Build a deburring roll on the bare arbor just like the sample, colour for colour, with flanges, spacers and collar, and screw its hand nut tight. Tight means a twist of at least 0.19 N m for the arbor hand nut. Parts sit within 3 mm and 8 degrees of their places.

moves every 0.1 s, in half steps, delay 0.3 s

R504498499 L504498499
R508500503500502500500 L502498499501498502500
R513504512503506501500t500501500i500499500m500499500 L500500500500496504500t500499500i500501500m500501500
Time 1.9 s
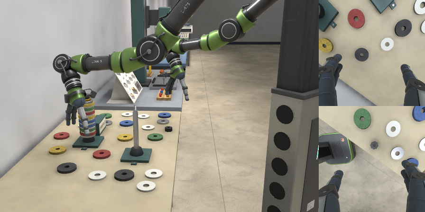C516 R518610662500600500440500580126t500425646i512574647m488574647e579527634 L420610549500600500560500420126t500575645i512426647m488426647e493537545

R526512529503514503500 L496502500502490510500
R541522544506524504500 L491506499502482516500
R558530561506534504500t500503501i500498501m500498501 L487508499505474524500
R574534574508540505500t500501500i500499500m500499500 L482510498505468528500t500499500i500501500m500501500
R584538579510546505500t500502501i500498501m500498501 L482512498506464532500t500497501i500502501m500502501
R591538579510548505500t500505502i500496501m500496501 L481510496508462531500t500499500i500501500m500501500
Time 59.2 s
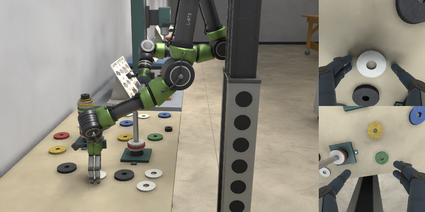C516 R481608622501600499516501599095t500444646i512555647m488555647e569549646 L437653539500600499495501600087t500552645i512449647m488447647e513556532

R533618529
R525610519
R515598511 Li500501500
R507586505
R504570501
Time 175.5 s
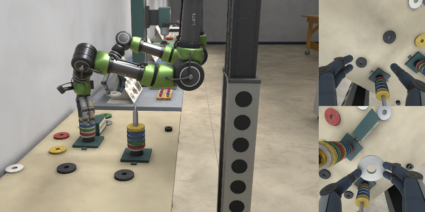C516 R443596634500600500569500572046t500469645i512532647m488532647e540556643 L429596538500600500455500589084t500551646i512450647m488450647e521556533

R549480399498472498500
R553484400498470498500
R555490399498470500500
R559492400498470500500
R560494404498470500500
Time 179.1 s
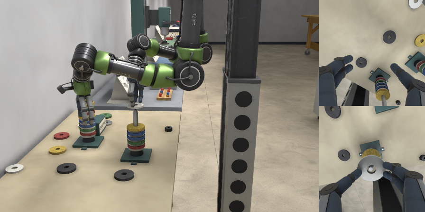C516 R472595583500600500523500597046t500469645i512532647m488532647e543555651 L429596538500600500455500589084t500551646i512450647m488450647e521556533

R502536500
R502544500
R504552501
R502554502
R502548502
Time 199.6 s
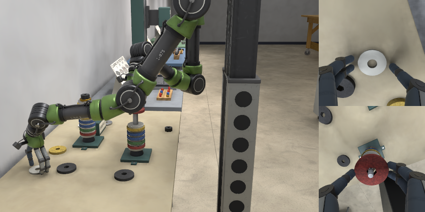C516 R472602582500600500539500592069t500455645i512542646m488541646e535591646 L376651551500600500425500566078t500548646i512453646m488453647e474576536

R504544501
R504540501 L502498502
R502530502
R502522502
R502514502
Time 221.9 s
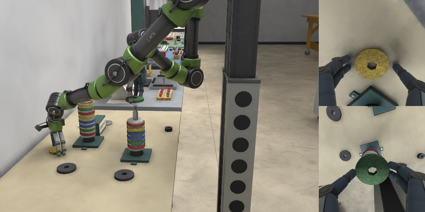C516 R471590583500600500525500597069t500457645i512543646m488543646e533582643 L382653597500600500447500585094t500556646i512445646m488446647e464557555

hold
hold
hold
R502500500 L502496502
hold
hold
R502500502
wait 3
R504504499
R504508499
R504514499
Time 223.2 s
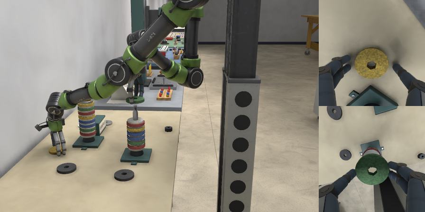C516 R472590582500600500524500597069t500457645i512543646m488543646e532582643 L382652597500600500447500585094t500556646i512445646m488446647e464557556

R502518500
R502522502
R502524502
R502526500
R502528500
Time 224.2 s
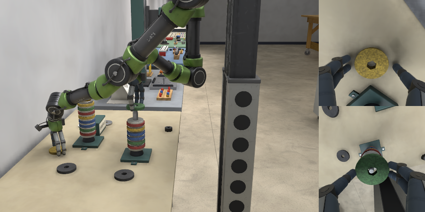C516 R472598582500600500524500597069t500457645i512543646m488543646e536582646 L382652597501600500447500585094t500556646i512445646m488446647e464557556

R502528500
R504530501
R504528501
R504524501
R504520501
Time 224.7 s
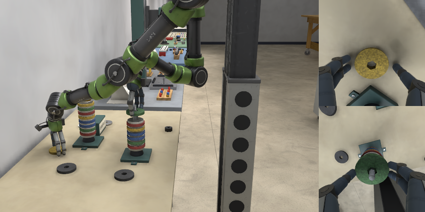C516 R472604582500600500524500597069t500457645i512543646m488543646e538582648 L382652597501600500447500585094t500556646i512445646m488446647e464557555

hold
hold
hold
R504502501
hold
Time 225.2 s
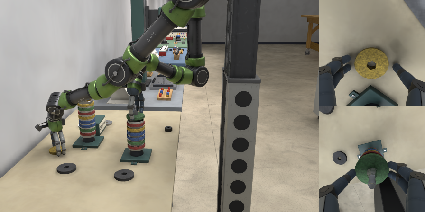C516 R472608582500600500524500597069t500457645i512543646m488543646e540582649 L382652597501600500447500585094t500556646i512445646m488446647e464557555

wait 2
Rt500506500i500496500m500496500
Rt500501500i500500501m500500501
Rt500499500i500502500m500502500
Rt500497500i500503500m500503500
Rt500497500i500504500m500504500
Rt500492500i500507500m500508500
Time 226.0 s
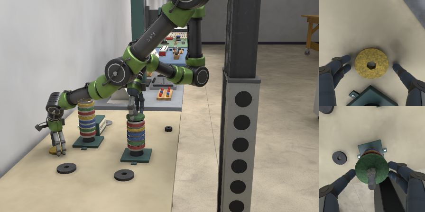C516 R472608582500600500524500597071t500456645i512544647m488544647e540582649 L382652597501600500447500585094t500556646i512445646m488446647e464557555

Rt500490500i500508500m500509500
Rt500493500
Rm500503500
hold
hold
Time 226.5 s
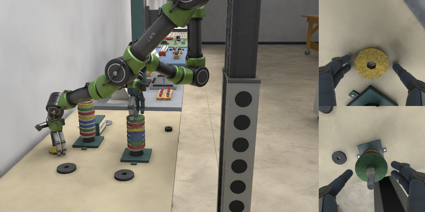C516 R472609582500600500524500597088t500446645i512552647m488552647e540582649 L382652597500600500447500585094t500556646i512445646m488446647e464557556

hold
R502490498
R502478498t500501500
R502456498
R502436500
R499412506500502500500t500505500i500497500m500497500
R494398520500504500500t500503500
R483412553500508500500t500504500
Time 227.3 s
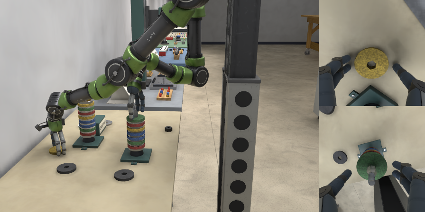C516 R472606582500600500524500597091t500445645i512553647m488554647e539582648 L382652597500600500447500585094t500556646i512445646m488446647e464557556

R470440587500512500500t500508500i500494500m500494500
R462472613500518500500t500502500i500499500m500499500
R458492624502520500500i500498500m500498500
R455504629502520500500t500497500
R454512630502520500500t500499500m500499500
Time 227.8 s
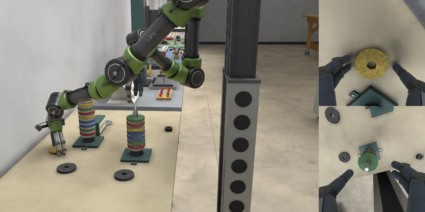C516 R469589588500600499528501596082t500451645i512550647m488550647e534582644 L382652597501600500447500585094t500556646i512445646m488446647e464557556

R449516626502518500500
R444520623502518502500
R437522621502516502500
R435526619502516502500i500499500m500499500
R433528620502516500500
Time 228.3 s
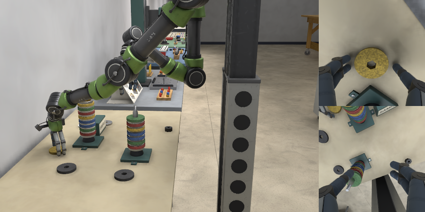C516 R460589614501600499541501591080t500451645i512548647m488548647e537582644 L382652597500600500447500585094t500556646i512445646m488446647e464557555

R430530618502516500500
R430530618502516502500
R430532616502514502500t500502500i500499500
R430532616502514502500t500501500
R430532614502514502500
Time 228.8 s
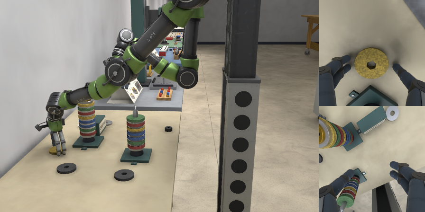C516 R447594638501600499551501586080t500451645i512548647m488548647e529582644 L382652597500600500447500585094t500556646i512445646m488446647e464557555

R427536611502516502500
R423540602502514502500
R414552583502512502500
R405562561502512502500
R397572542
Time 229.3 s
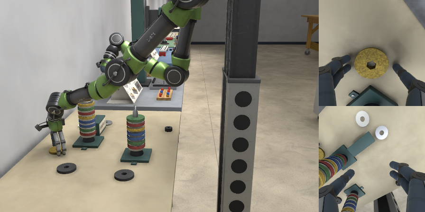C516 R432601661500600499559500581078t500452645i512547647m488548647e517581650 L382652597500600500447500585094t500556646i512445646m488446647e464557555

R394576528502508502500
R394580520500508502500
R399584515500508502500
R412592512
R428600510502504502500
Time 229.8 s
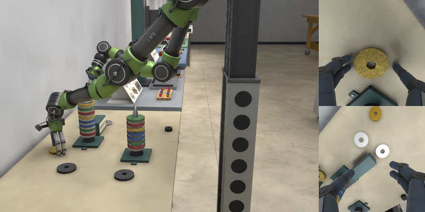C516 R413613674501600500565500576078t500452645i512547647m488548647e502576656 L382652597500600500447500585094t500556646i512445646m488446647e464558555

R454602504
R475600499
R491590498
R499580496
R502564498
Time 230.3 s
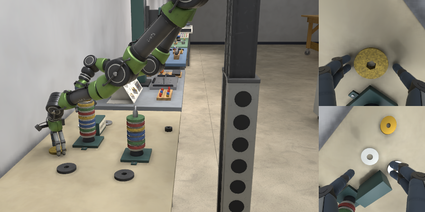C516 R396632678501600500568499573078t500452645i512547647m488548647e488569661 L382652597500600500447500585094t500556646i512445646m488446647e464558555

R503552497
R503534497
R502522498
hold
hold
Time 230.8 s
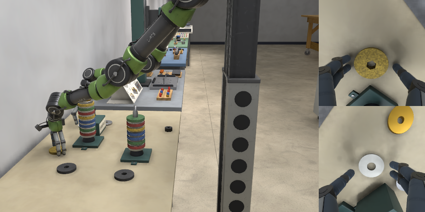C516 R394648678501600500568499573078t500452645i512547647m488548647e484566662 L382652597500600500447500585094t500556646i512445646m488446647e464558555

hold
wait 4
R503496497
hold
hold
hold
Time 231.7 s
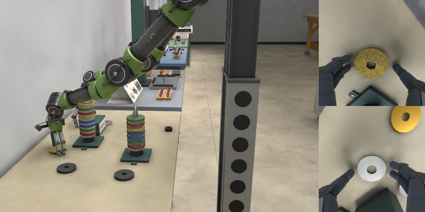C516 R394651678500600500568500573078t500452645i512547647m488548647e483566662 L382652597501600500447500585094t500556646i512445646m488446647e464558555

Rt500503500i500497500m500496500
Rt500504500m500497500
Rt500503500
R502500498t500504500i500497500m500497500
Rt500504500i500496500m500496500
Rt500505500i500495500m500495500
Rt500505500i500495500m500495500
Rt500505500i500495500m500495500
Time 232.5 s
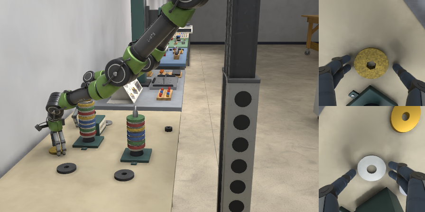C516 R394651677500600500568500573070t500456645i512544647m488544647e483566662 L382652597500600500447500585094t500556646i512445646m488446647e464558555

Rt500505500i500495500m500495500
Rt500505500i500495500m500495500
Rt500501500i500495500m500495500
Ri500499500m500499500
R504498499t500506499i500496499m500496499
Rt500509499i500495499m500494499
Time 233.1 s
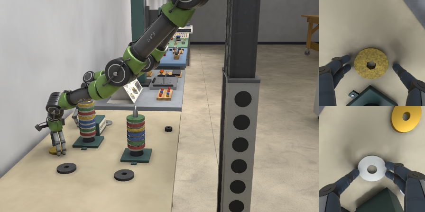C516 R394651677500600500568500573055t500464645i512536647m488536647e483566662 L382652597500600500447500585094t500556646i512445646m488446647e464558555

Rt500509499i500494499m500494499
Rt500509498i500493499m500493499
Ri500493499m500493499
Rt500509498i500492499
Rt500510498i500491499m500492499
Rt500511498m500491499
Rt500512498i500490499
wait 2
R502498498
R502496498
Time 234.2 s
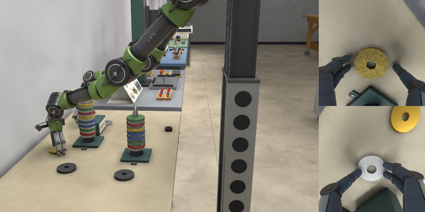C516 R394651677500600500568499573046t500469645i512533647m488532647e483566662 L382652597500600500447500585094t500556646i512445646m488446647e464558555

R502492498
R502490498
R502486500
R502486500
R502484500
R502486498
R502486498
R502488498
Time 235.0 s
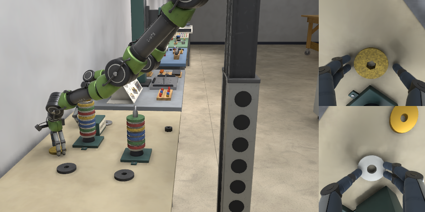C516 R394650677500600500568500573046t500469645i512533647m488532647e484566662 L382652597501600500447500585094t500556646i512445646m488446647e464558555

hold
hold
hold
hold
R502492500
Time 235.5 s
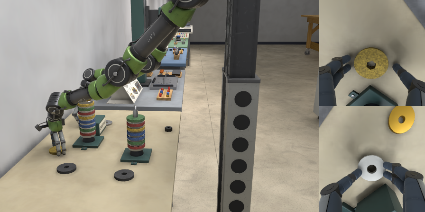C516 R394648677500600500568500573046t500469645i512533647m488532647e484567662 L382652597501600500447500585094t500556646i512445646m488446647e464558555

R502486500
R502476498
R503464497
R503450497
R503436497
R506422499
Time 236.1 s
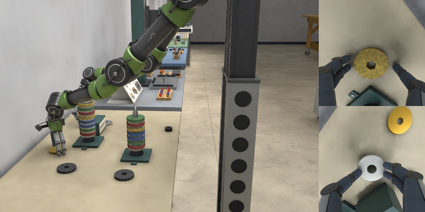C516 R394645677500600500568500573046t500469645i512533647m488532647e485567661 L382652597501600500447500585094t500556646i512445646m488446647e464558555

R512410497
R528404496
R545404492500498500500
R565410487500496500500
R580420484500494498500
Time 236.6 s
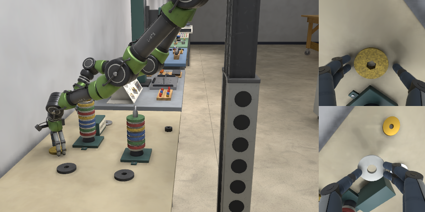C516 R395631677500600500568500573046t500469645i512533647m488532647e488569660 L382653597501600500447500585094t500556646i512445646m488446647e464558555

R590428482500494498500
R596432480500494498500
R596434478500494498500
R595434474500494498500
R592440463500492498500
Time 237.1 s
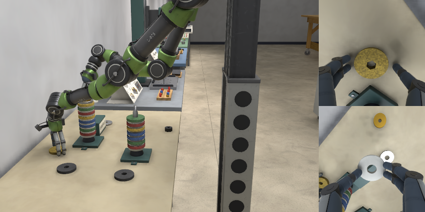C516 R409615675500600500566500575046t500469645i512533647m488532647e498575657 L382652597501600500447500585094t500556646i512445646m488446647e464558555

R587446448500490498500
R578454429500488498500
R571462416500486498500
R567468407500486500500
R564472401498486500500
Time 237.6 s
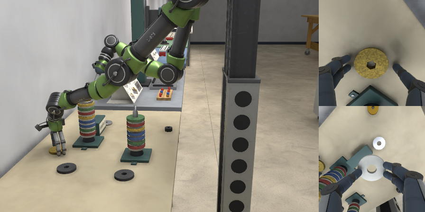C516 R427603668500600500562500579046t500469645i512533647m488532647e511579653 L382652597501600500447500585094t500556646i512445646m488446647e464557555

R561472400498486500500
R562472402498486498500
R562474402500486498500
R560474402500486498500
R560476402500484500500
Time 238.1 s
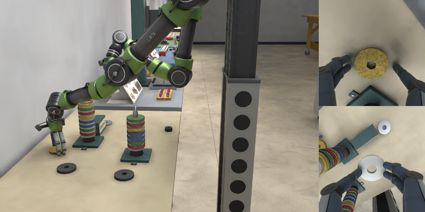C516 R439596649499600500554500584046t500469645i512533647m488532647e522582647 L382652597501600500447500585094t500556646i512445646m488446647e464557555

R560476402498484500500
R560476402498486500500
R560476402498486498500
R557480399498486498500
R552484396498484498500
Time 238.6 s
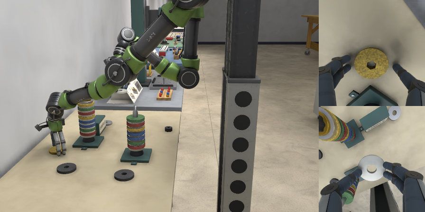C516 R451591630500600501545500589046t500469645i512533647m488532647e531582644 L382652597501600500447500585094t500556646i512445646m488446647e464557556

R547490393498484500500
R545494391498484500500
R543500392500484500500
R542502394500486500500
R539502401498486500500
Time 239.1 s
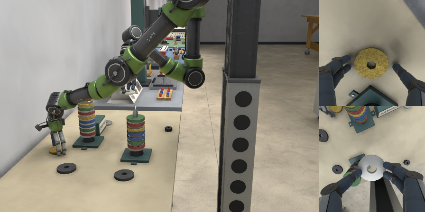C516 R462588609500600500535500594046t500469645i512533647m488532647e536582644 L382652597501600500447500585094t500556646i512445646m488446647e464557556

R533500412498488498500
R528500426498490498500
R524500441498492500500
R519500457498494500500
R514500472
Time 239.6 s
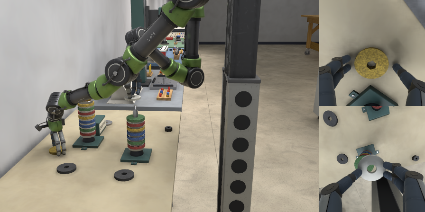C516 R469588589500600501526499597046t500469645i512533647m488532647e534582644 L382652597500600500447500585094t500556646i512445646m488446647e464557556

hold
hold
hold
R502498498500498500500
hold
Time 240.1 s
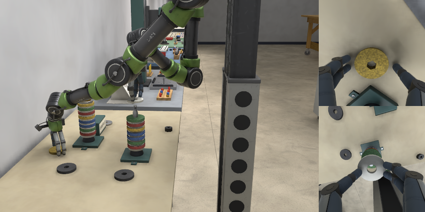C516 R472589582500600500523500597046t500469645i512533647m488532647e532582643 L382652597500600500447500585094t500556646i512445646m488446647e464557556

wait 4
R502500502
hold
hold
hold
R502504502
R502508502
R502514502
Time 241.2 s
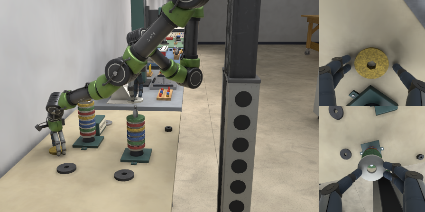C516 R472589582500600500522500597046t500469645i512533647m488532647e532582643 L382652597501600500447500585094t500556646i512445646m488446647e464557556

R502520500
R502524500
R502526500
R502526500
R502528500
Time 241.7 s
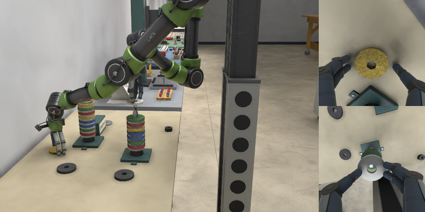C516 R472591582500600500522500597046t500469645i512533647m488532647e533582643 L382652597500600500447500585094t500556646i512445646m488446647e464557556

R502528502
R504528501
R504526501
R502526500
R502524500
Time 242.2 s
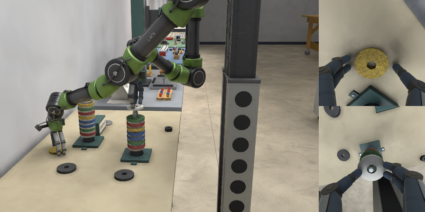C516 R472597582500600500522500597046t500469645i512533647m488532647e535582646 L382652597501600500447500585094t500556646i512445646m488446647e464557556

R502524498
R502522500
R502516500
R502510500
hold
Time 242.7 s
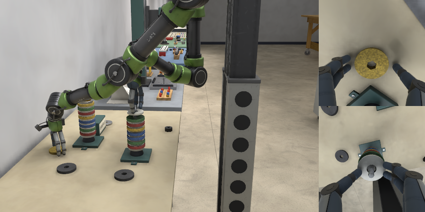C516 R472602582500600500522500597046t500469645i512532647m488532647e538582647 L382652597501600500447500585094t500556646i512445646m488446647e464557555

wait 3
Rt500509498i500493499m500493499
Rt500497500i500503500m500503500
Rt500484500i500514500m500514500
Rt500480500i500517500m500518500
Rt500483500
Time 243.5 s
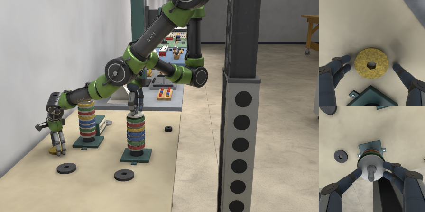C516 R472604582500600500522500597046t500469645i512532647m488532647e538582648 L382652597501600500447500585094t500556646i512445646m488446647e464557556

hold
hold
hold
hold
hold
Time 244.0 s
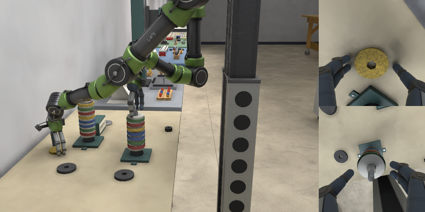C516 R472604582500600500522500597082t500450645i512548647m488549647e538582648 L382652597500600500447500585094t500556646i512445646m488446647e464557556

Lt500495500i500505500m500504500
Ri500501500
Lt500498500i500502500m500502500
Lt500495500i500505500m500505500
Lt500495500i500506500m500505500
Lm500505500
Lt500495500i500505500m500505500
Lt500495500i500505500m500505500
Lt500495500i500505500m500505500
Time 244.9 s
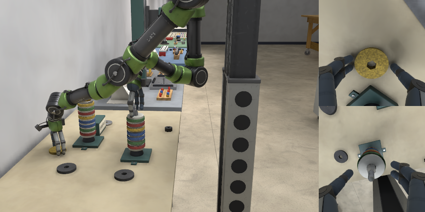C516 R472604582500600500522500597084t500449645i512550647m488550647e538582648 L382652597500600500447500585081t500549646i512452646m488451646e464557556

Lt500500499i500501500m500505500
Lt500499500m500501500
Lt500495500i500504500m500503500
Lt500490500i500507500m500505500
Lt500488499i500508500m500507500
Li500508500m500508500
Li500510499m500509499
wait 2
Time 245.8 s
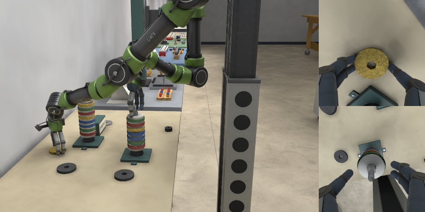C516 R472604582500600500522500597084t500449645i512550647m488550647e538582648 L382652597501600500447500585070t500543645i512457647m488457647e464557556

R502490502 L502494500
R502480502 L504488499
R502458502 L504476499
R501440504500502500500 L502462500
R494424520500508500500 L503446497
R487418542500514500500 L503432493
R476438573500524500500 L509418484
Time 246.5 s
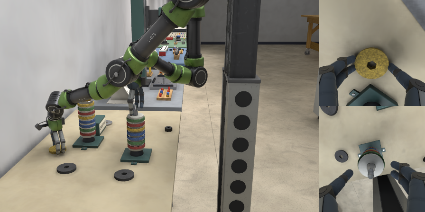C516 R472601582500600500522500597084t500449645i512550647m488550647e538582647 L382651597500600500447500585069t500544645i512457646m488458646e465558555

R467466600502532500500 L514408472
R461490616502536500500 L527404457
R458502622502538500500 L541406444498502500500
R457510625502540500500 L553412437500506500500
R457514625502540502500 L565418432500510500500
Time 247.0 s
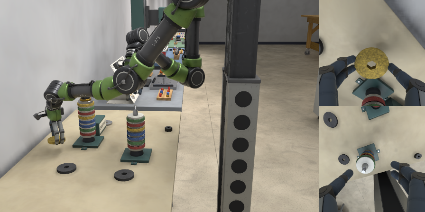C516 R468588592500600499533501594084t500449645i512550647m488550647e535582645 L383638595500600501447500585069t500544645i512457646m488458646e472565552

R456520623502540502500 L570424431500512498500
R456526623502542502500 L577428431500512498500
R456534623502542500500 L580430435500514498500
R456538623502542500500 L585430440500514498500
R458540620502540502500 L593432450498516498500
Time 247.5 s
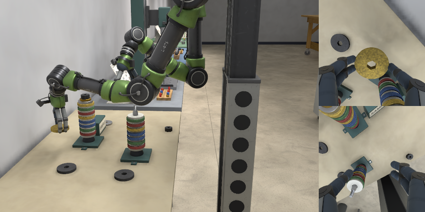C516 R459590617500600499557501582084t500449645i512550647m488550647e539582645 L393620583499600501451499587069t500544645i512457646m488458646e485573544

R457540618502540502500 L600436463498520498500
R457540618502542502500 L608442478500522498500
R458540620502542502500 L610446489500524498500
R456540621502542502500 L614448497500526498500
R456542621502542502500 L615448501500526498500
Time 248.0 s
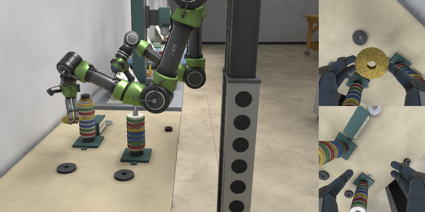C516 R450597641500600499578500562084t500449645i512550647m488550647e539582643 L410606572499600500460500592069t500544645i512457646m488458646e497578539

R453548617502540500500 L615450503500526498500
R449554610502540500500 L614454505500526498500
R444568595502538500500 L615462511500526498500
R440582579502534502500 L617470521500524498500
R437594564502532502500 L618482533500522498500
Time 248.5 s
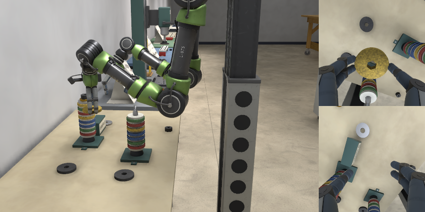C516 R440605665500600499593500537084t500449645i512550647m488550647e532582644 L432596570499600500476500597069t500544645i512457646m488458646e511581537

R438600553502528502500 L614492542502520498500
R446606541502524502500 L604498542502518498500
R456608533502518502500 L591500539502516500500
R472606521502512502500 L575500532502512500500
R484598510502508502500 L562500527502510500500
